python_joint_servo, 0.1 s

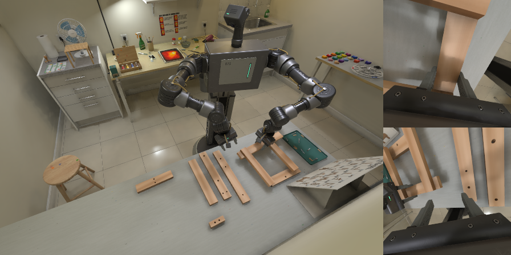R joints 99 28 -112 107 -51 8 -24, 495 -106 168, -4 36 -93, 23 -90 -36, 67. L joints 86 19 -110 104 -69 -3 -74, 443 125 65, -10 -4 -99, -92 -37 11, 47. Torso joints 782. Base. Camera 1086 -380 975, -69 6 -73, 11 99 -2
right.servo_j([1.722, 0.496, -1.947, 1.874, -0.882, 0.146, -0.415])
right.gripper.move(0.067)
left.servo_j([1.497, 0.326, -1.912, 1.816, -1.198, -0.053, -1.289])
left.gripper.move(0.047)
torso.move(0.782)
base.move(0.000, 0.000, 0.000)

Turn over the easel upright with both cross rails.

right.servo_j([1.663, 0.625, -1.859, 1.855, -0.745, 0.262, -0.468])
left.servo_j([1.516, 0.351, -1.841, 1.748, -1.207, 0.139, -1.252])
left.gripper.move(0.038)
